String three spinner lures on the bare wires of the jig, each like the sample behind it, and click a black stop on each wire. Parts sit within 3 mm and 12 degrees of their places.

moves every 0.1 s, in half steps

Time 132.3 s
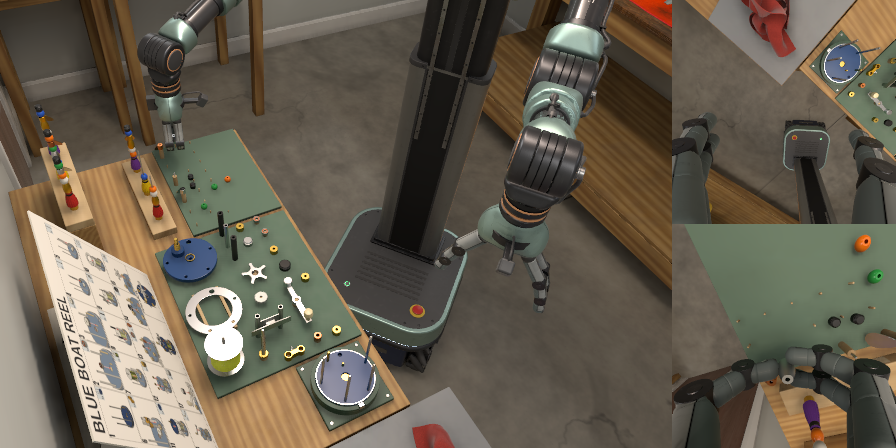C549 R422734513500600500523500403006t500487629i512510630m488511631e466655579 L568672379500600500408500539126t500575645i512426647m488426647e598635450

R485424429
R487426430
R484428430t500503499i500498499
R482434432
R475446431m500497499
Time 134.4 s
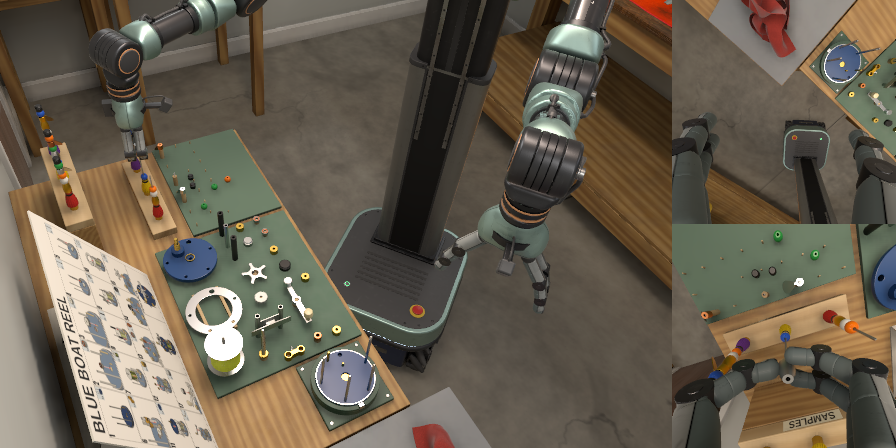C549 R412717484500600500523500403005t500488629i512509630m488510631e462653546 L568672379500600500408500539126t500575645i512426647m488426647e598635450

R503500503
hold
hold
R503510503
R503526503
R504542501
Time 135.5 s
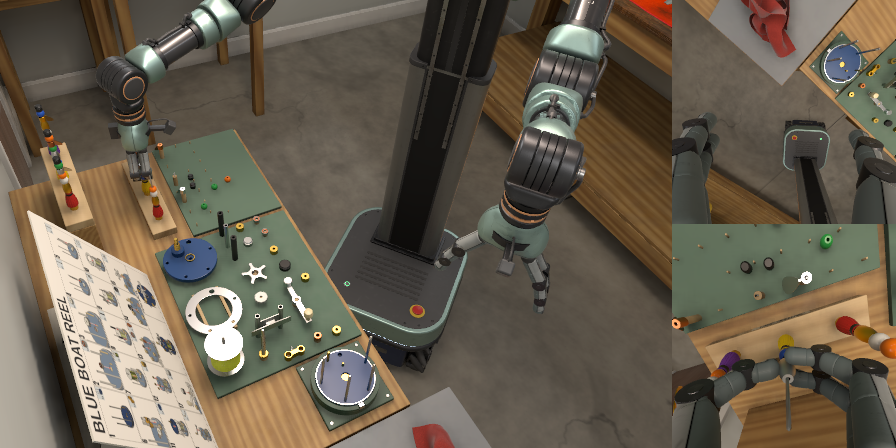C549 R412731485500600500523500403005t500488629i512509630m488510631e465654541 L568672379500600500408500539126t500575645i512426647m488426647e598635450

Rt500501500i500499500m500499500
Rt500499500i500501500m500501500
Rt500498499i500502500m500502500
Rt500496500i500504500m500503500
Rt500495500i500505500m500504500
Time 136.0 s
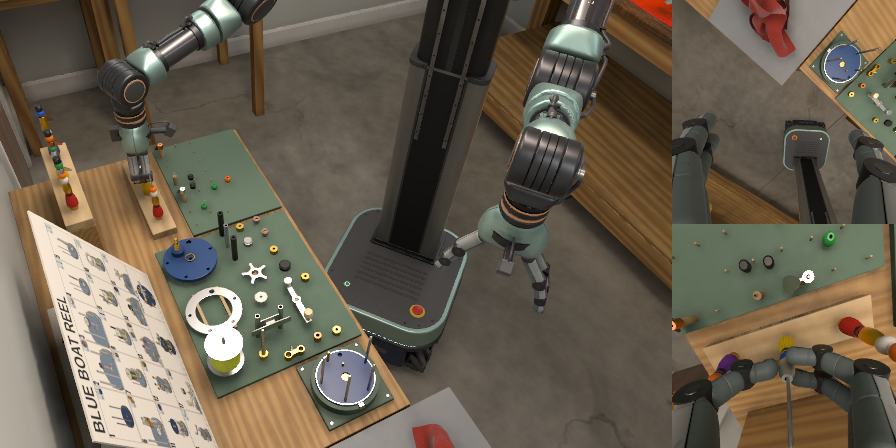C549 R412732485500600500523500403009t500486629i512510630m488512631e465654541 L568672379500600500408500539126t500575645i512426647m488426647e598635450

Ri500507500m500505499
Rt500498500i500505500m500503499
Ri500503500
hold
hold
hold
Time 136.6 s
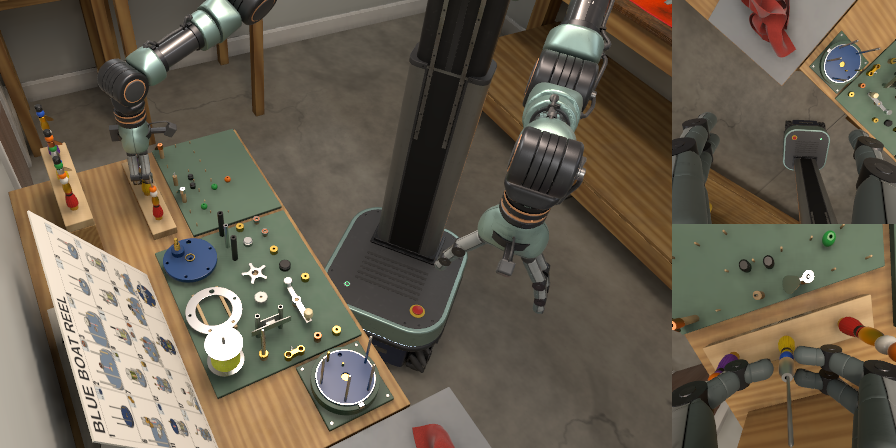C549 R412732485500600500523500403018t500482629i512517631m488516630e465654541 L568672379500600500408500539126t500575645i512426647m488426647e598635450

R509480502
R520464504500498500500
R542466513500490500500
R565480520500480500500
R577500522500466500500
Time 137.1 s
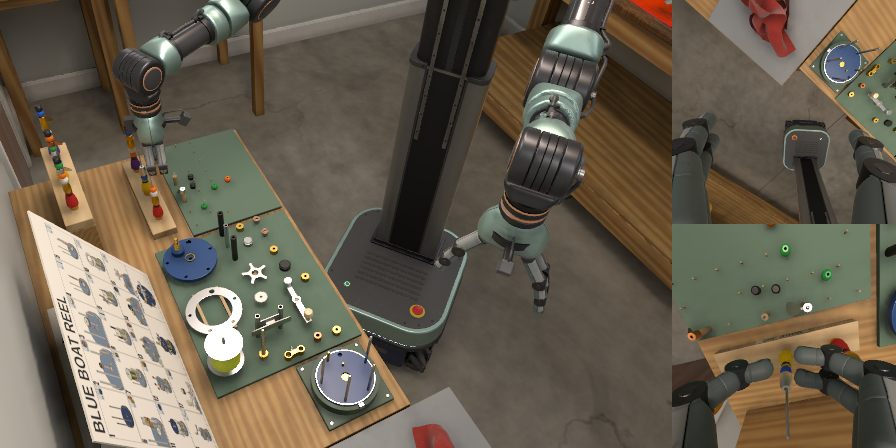C549 R421727487499600500533500406018t500482629i512517631m488516630e467658550 L568672379500600500408500539126t500575645i512426647m488426647e598635450

R578514520498452499500
R574524519500446497500
R569528518501446498500
R571532519500446500500
R565530520500446500500
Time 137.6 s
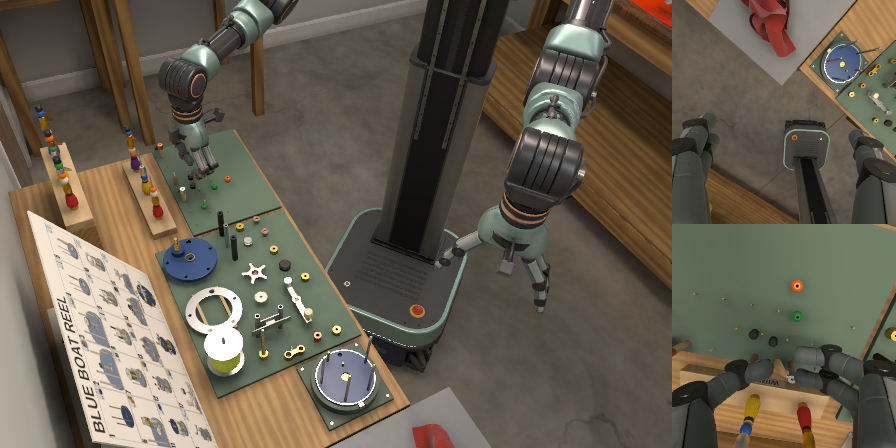C549 R440734492500600500573500432018t500482629i512517631m488516630e477665561 L568672379500600500408500539126t500575645i512426647m488426647e598635450

R555526516500446500500
R540518511500448500500
R523510507500468500500
R507502504500488500500
hold
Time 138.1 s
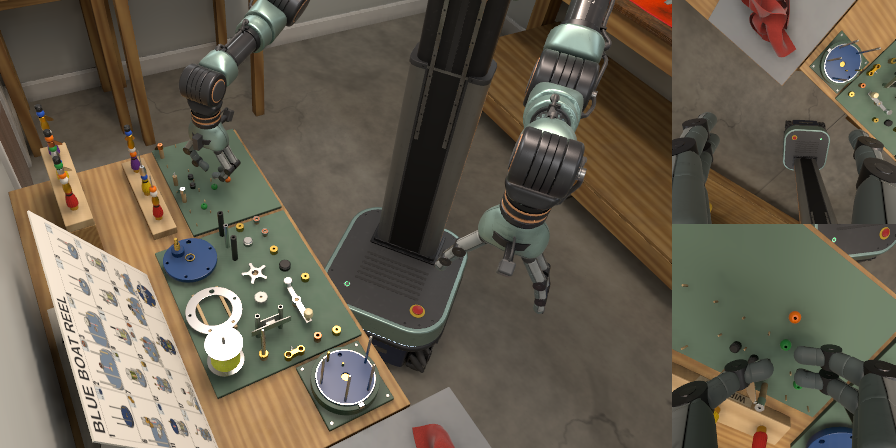C549 R447738494500600500590500456018t500482629i512517631m488516630e483668564 L568672379500600500408500539126t500575645i512426647m488426647e598635450

hold
hold
hold
R502516501
R502536501
R503548500
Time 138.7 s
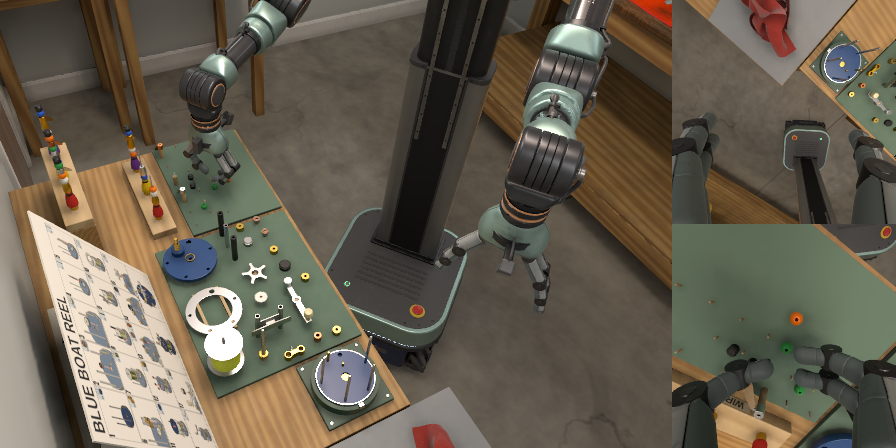C549 R446741494500600500590500456018t500482629i512517631m488516630e484668563 L568672379500600500408500539126t500575645i512426647m488426647e598635450

R502548501
R502538501
R502524501
R502510501
hold
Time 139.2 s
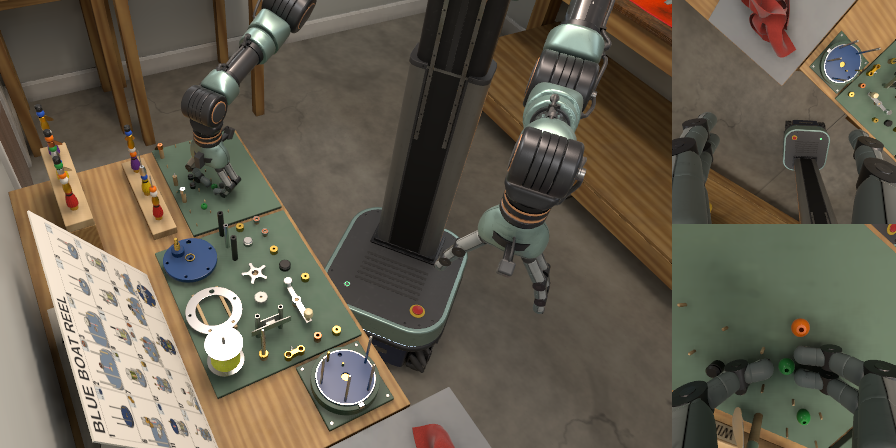C549 R446750494500600500590500456018t500482629i512517631m488516630e485669560 L568672379500600500408500539126t500575645i512426647m488426647e598635450

hold
Rt500505500i500496500m500496500
Rt500506500i500495500m500495500
Ri500495500
Rt500504500i500495500m500495500
Rt500503500i500495500m500495500
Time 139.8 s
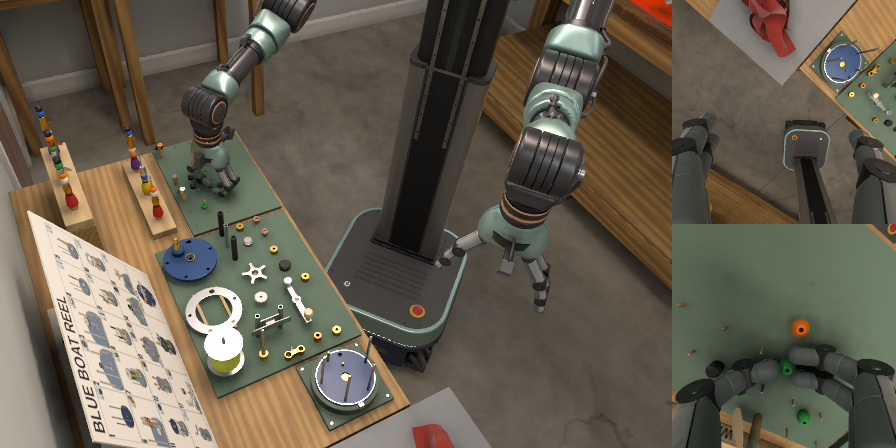C549 R447750494500600500590500456007t500488629i512512631m488512630e485669560 L568672379500600500408500539126t500575645i512426647m488426647e598635450

Rt500498500i500499500m500495500
Rt500500499i500499499m500500499
Rt500502497i500499498m500500498
Rt500503498i500499499m500501499
Rt500503499m500499500
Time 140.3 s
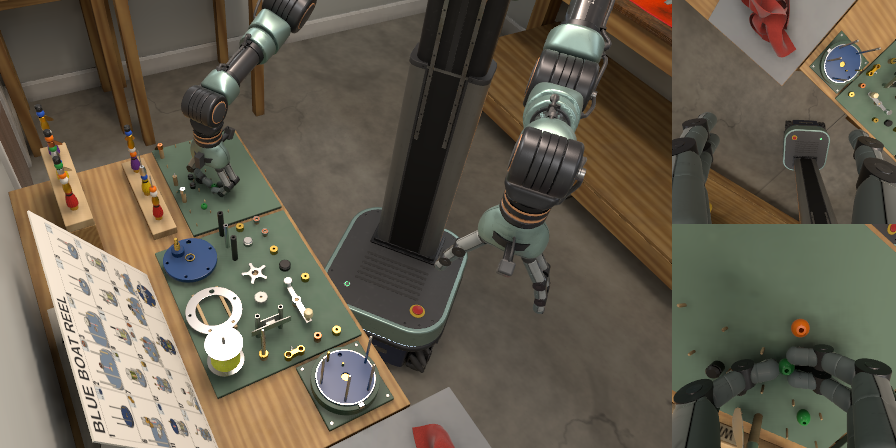C549 R447750494500600500590500456006t500488628i512510630m488510630e485669560 L568672379500600500408500539126t500575645i512426647m488426647e598635450

Ri500498500
hold
Rm500498499
hold
hold
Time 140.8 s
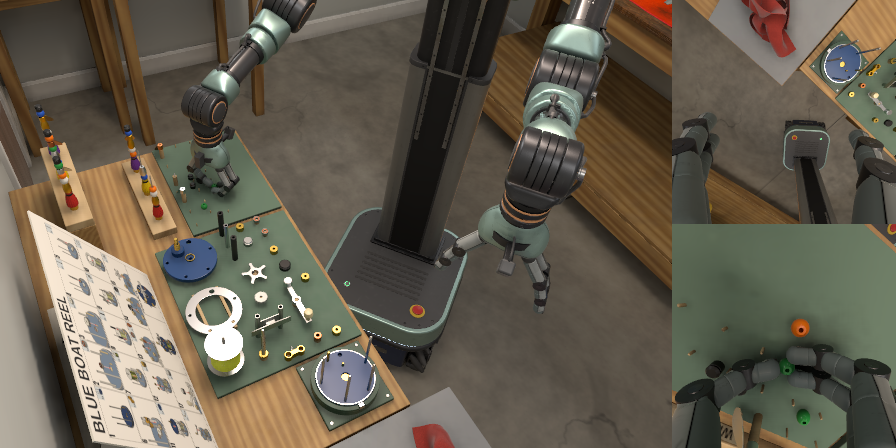C549 R447750494500600500590500456005t500488629i512510631m488510630e485669560 L568672379500600500408500539126t500575645i512426647m488426647e598635450

Rm500498499
R499500502
hold
Ri500498499
R502498501i500497499m500498499
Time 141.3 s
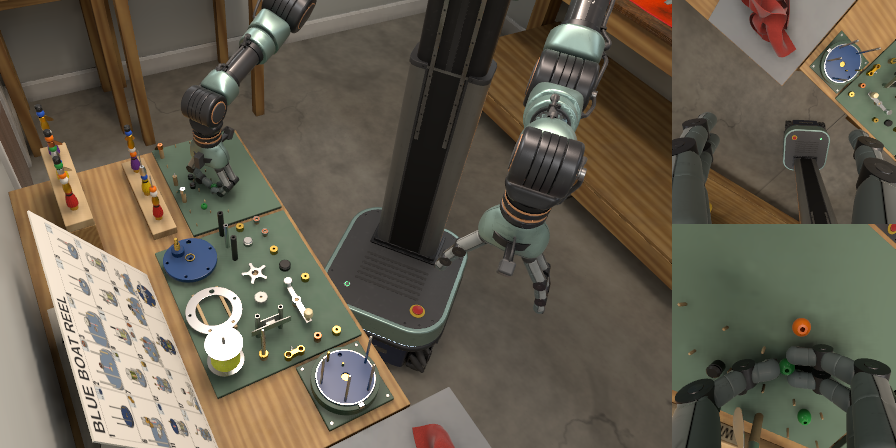C549 R446750494500600500590500456005t500488629i512510631m488510630e485669560 L568672379500600500408500539126t500575645i512426647m488426647e598635450

hold
R502488501t500503499
R500468500
R486444498m500497499
R463428491
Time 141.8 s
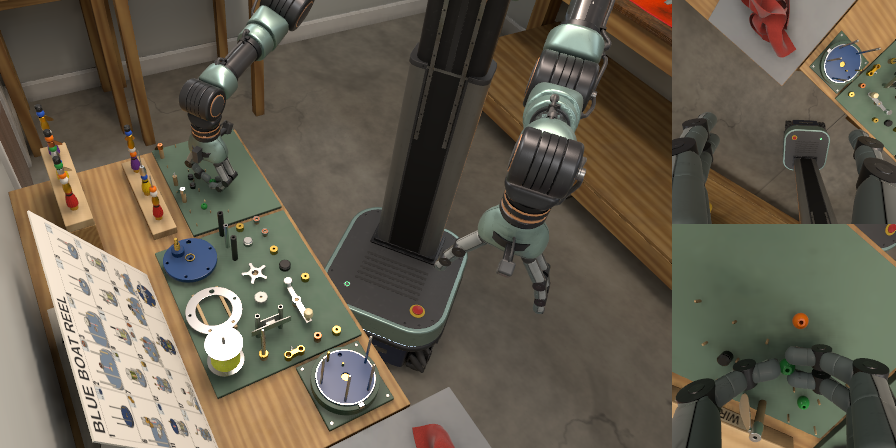C549 R445744493500600500590500456004t500489629i512509630m488510630e483668561 L568672379500600500408500539126t500575645i512426647m488426647e598635450

R442420484
R431420482
R424420481
R422422480
R424426481
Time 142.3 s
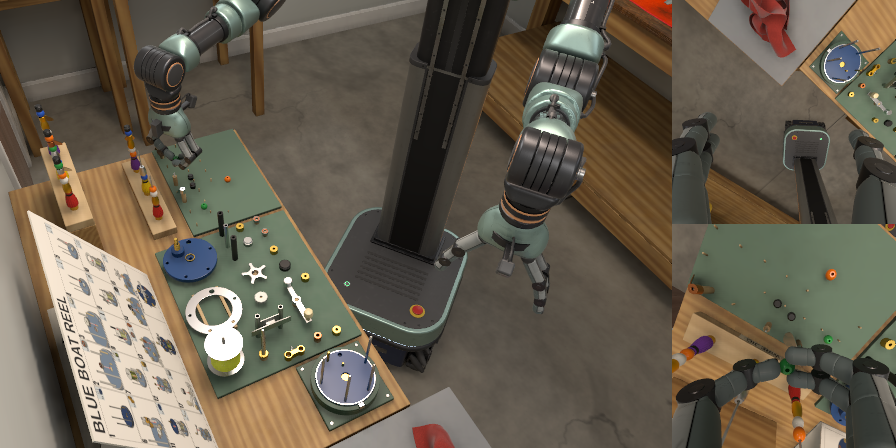C549 R426724488500600500590500456004t500489629i512509630m488510630e469660556 L568672379500600500408500539126t500575645i512426647m488426647e598635450

R428434482
R437450485
R451472489
R470490492
hold
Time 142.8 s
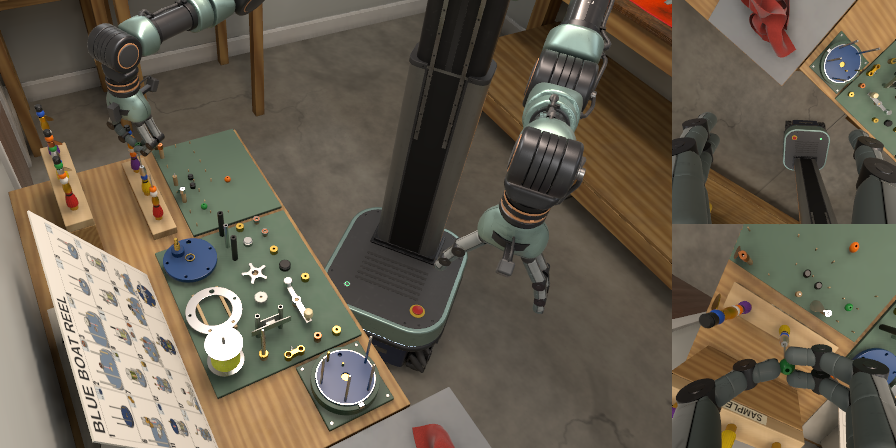C549 R411714484501600500590499456004t500489629i512509630m488509630e462652547 L568672379500600500408500539126t500575645i512426647m488426647e598635450

R500498500
R503498503
hold
hold
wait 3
R504496501
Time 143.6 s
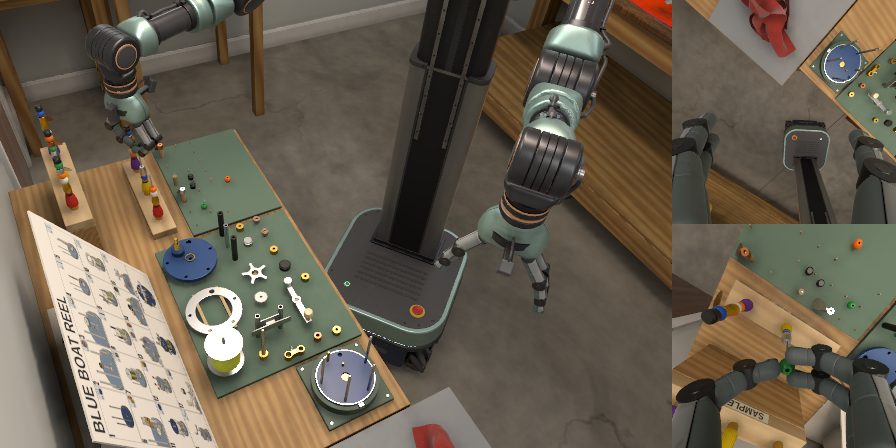C549 R411714484500600500590500456004t500489629i512509630m488509630e462652546 L568672379500600500408500539126t500575645i512426647m488426647e598635450

hold
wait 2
R504500501
R504502501
R504502501
R503502503
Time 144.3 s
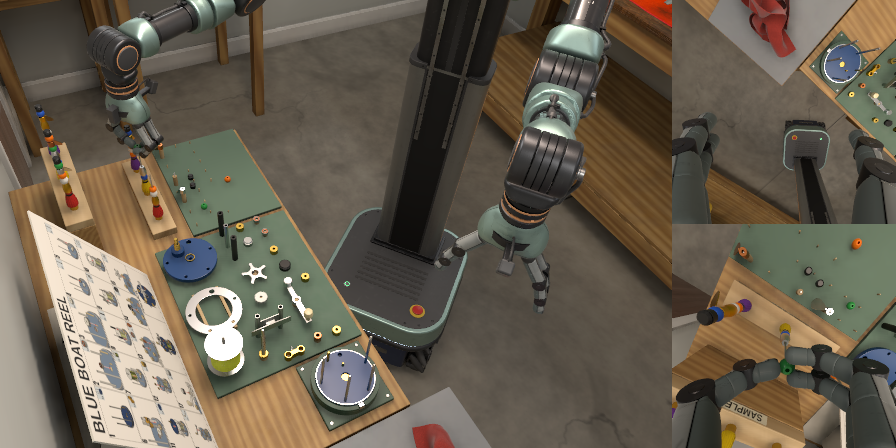C549 R411715484500600500590500456004t500489629i512509630m488509630e462653546 L568672379500600500408500539126t500575645i512426647m488426647e598635450

R503506503
R503508503
hold
hold
Rt500502500
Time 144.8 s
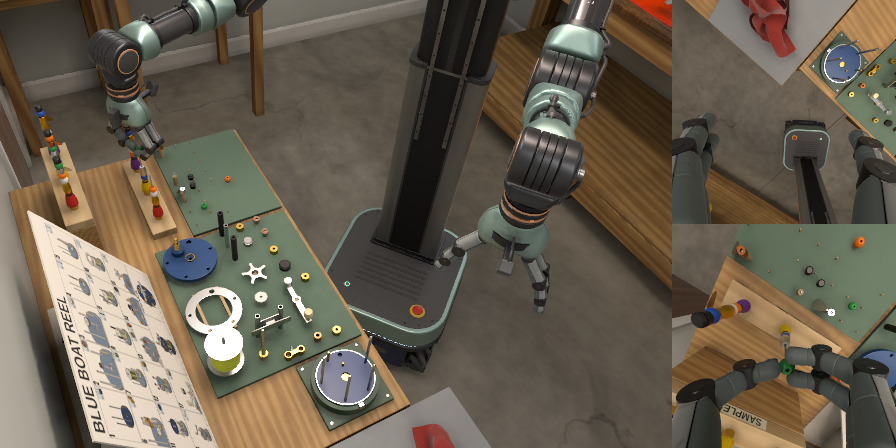C549 R411716484500600500590500456004t500489629i512509630m488509630e462653546 L568672379500600500408500539126t500575645i512426647m488426647e598635450

hold
R503500503
R502512501t500502499
R502526501
R503534500
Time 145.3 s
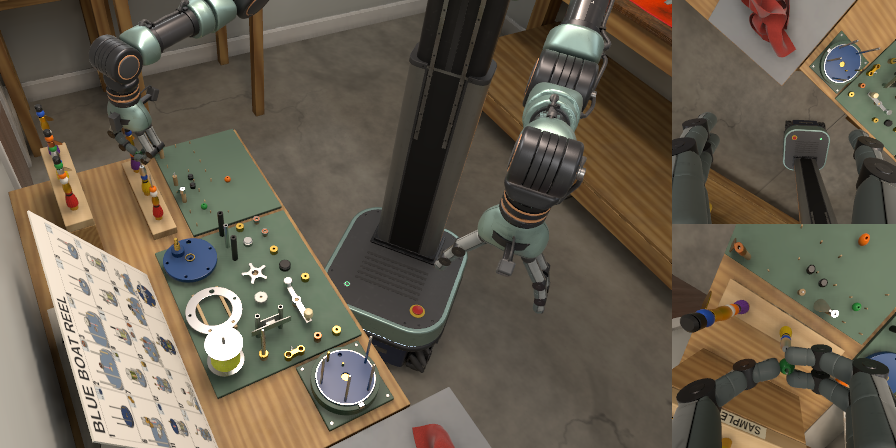C549 R411720484500600500590500456004t500488630i512509630m488509630e463653545 L568672379500600500408500539126t500575645i512426647m488426647e598635450

R504536501
R504528501
R503518503i500499500m500499499
Rt500501500m500499500
R502500501t500499500i500501500m500501500
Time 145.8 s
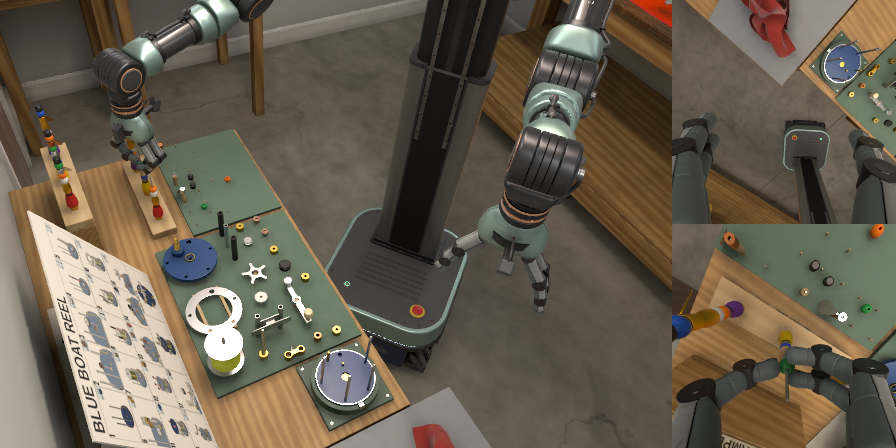C549 R411726484500600500590500456004t500488630i512509631m488510631e464654543 L568672379500600500408500539126t500575645i512426647m488426647e598635450

Rt500498500i500502500m500502500
Rt500496500i500504500m500504500
Rt500495500i500505500m500505500
Ri500506500m500506500
Rt500498499m500504500
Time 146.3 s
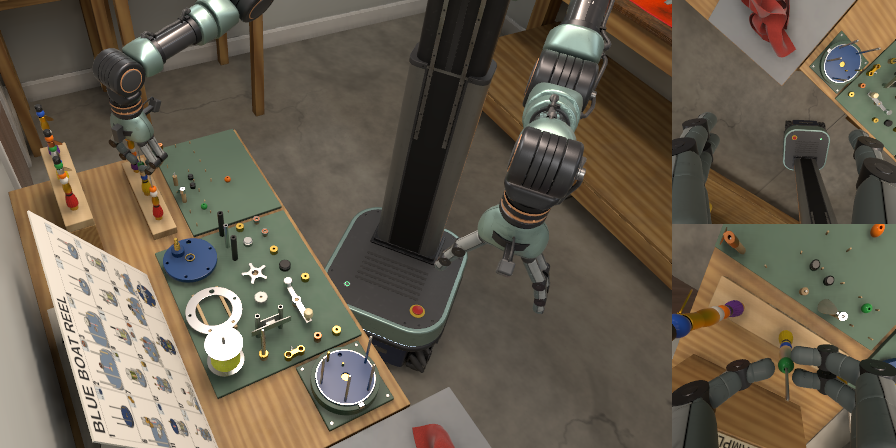C549 R411726484500600500590500456016t500483630i512515631m488515631e464654543 L568672379500600500408500539126t500575645i512426647m488426647e598635450

Rm500502500
Ri500501500
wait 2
R505472504
R506448511
R515436532
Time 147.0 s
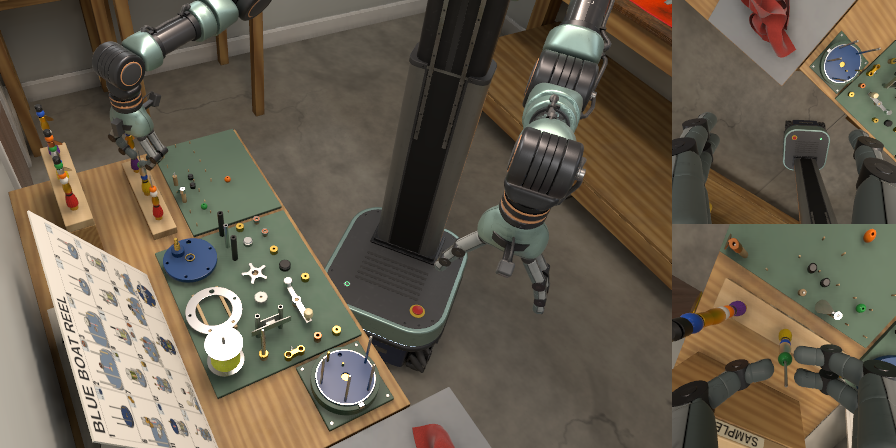C549 R411721485500600500590500456017t500482629i512517631m488516631e463654546 L568672379500600500408500539126t500575645i512426647m488426647e598635450

R527442555
R533470581500488500500
R531508593500476500500
R515546593501468498500
R496570578500468497500
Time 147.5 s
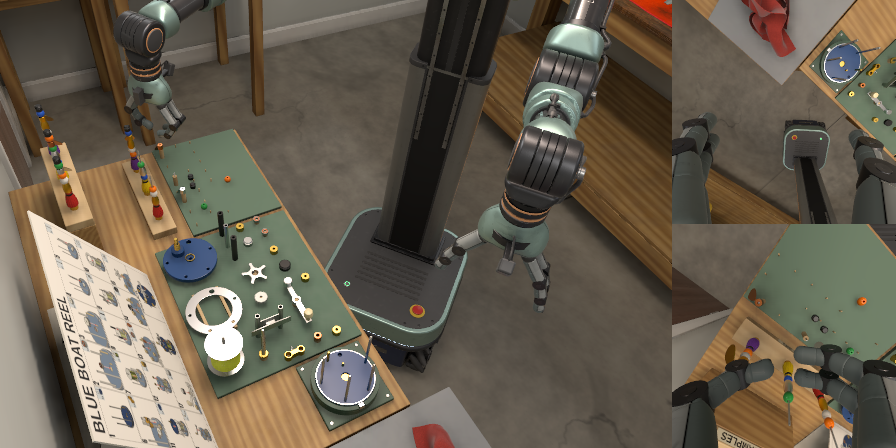C549 R417719504499600500595501469017t500482629i512517631m488516631e460652571 L568672379500600500408500539126t500575645i512426647m488426647e598635450

R482582564500468497500
R478576550500468500500
R484558537499468502500
R491540529499470502500
R496520517502480501500
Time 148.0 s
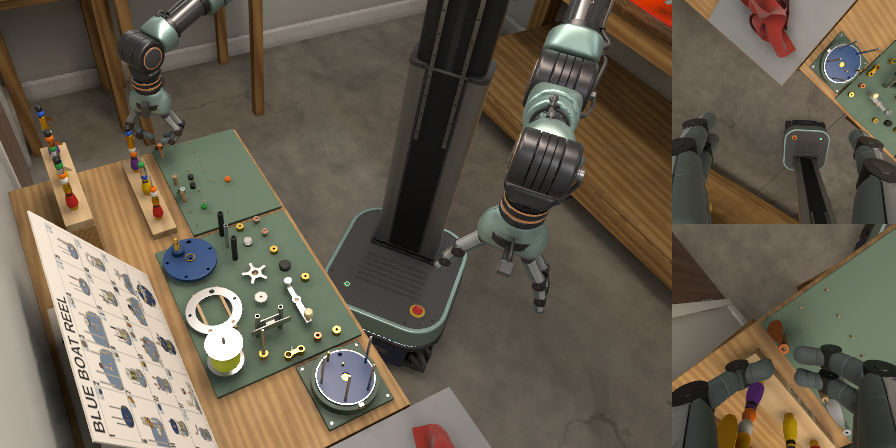C549 R413736516500600500600500497017t500482629i512517631m488516631e462653574 L568672379500600500408500539126t500575645i512426647m488426647e598635450

R501506508502492501500
hold
hold
hold
hold
R503512500
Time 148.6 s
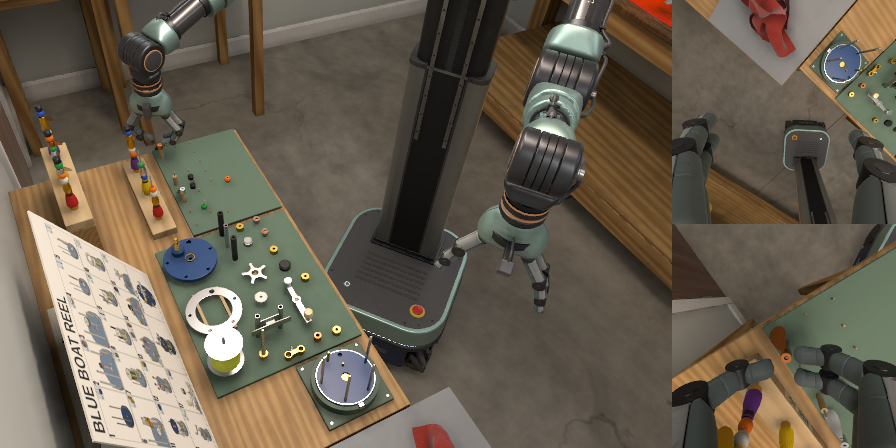C549 R412738517500600500600500501017t500482629i512517631m488516631e463654574 L568672379500600500408500539126t500575645i512426647m488426647e598635450

R503526500
R503528500
R503520500
R503508500
hold
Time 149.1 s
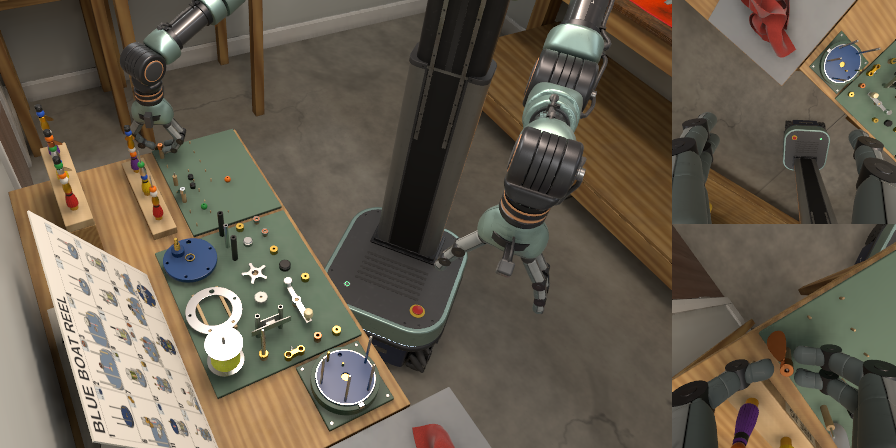C549 R412744517500600500600500501017t500482629i512517631m488516631e465656570 L568672379500600500408500539126t500575645i512426647m488426647e598635450

hold
Rt500504500i500496500m500496500
R502498501t500505500i500495500m500495500
Ri500495500m500495500
Rt500504500i500495500m500495500
